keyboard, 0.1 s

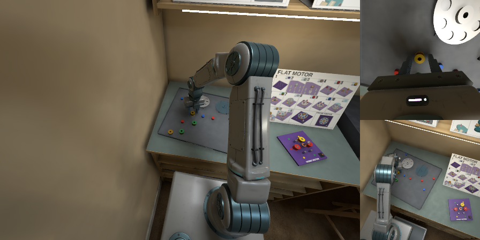R 81 654 551, 0 100 0, 97 0 23, 44. Base. Camera 683, 0 80 60, 100 0 0

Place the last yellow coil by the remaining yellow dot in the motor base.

> f1 w1
